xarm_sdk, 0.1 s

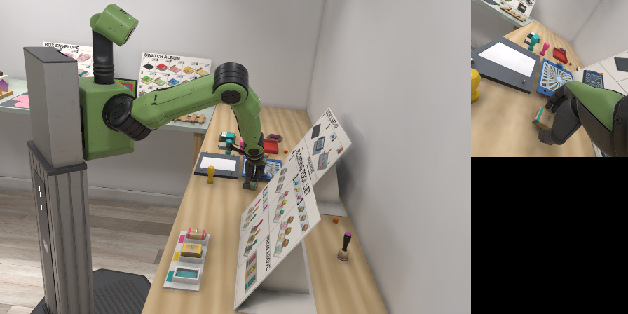R 482 -277 26, -2 2 -100, 84 54 0, 45, tips 15 17 124, 24 77 125, 6 77 125, -10 40 66. Base. Camera -419 -1255 675, 59 71 -39, 79 -61 10
arm.set_servo_cartesian([482.3, -276.9, 26.0, -179.8, -1.6, 123.0])
arm.set_gripper_position(397)
arm.move_thumb(14.9, 17.0, 124.3)
arm.move_index(23.6, 76.7, 125.2)
arm.move_middle(6.2, 76.9, 125.2)
arm.move_ring(-9.8, 40.3, 65.8)
base.move(0.0, 0.0, 0.0)

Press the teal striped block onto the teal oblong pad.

arm.set_servo_cartesian([481.1, -275.4, 23.9, -179.5, -0.9, 123.1])
arm.set_gripper_position(399)
arm.move_thumb(15.3, 17.6, 124.9)
arm.move_index(23.5, 77.1, 125.0)
arm.move_middle(6.1, 76.5, 125.7)
arm.move_ring(-9.9, 40.6, 65.9)
base.move(0.1, 0.0, 0.0)
